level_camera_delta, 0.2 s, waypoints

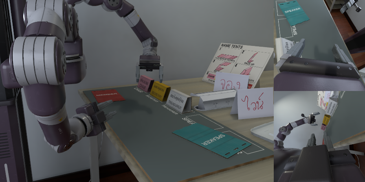R -93 283 793, 51 -7 86, 34 93 -13, 30. L 57 244 1080, -4 65 -76, -100 -2 4, 94. Base. Camera 400, 0 27 96, 100 0 0

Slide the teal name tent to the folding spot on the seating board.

R500500501 L499500501 B500498500
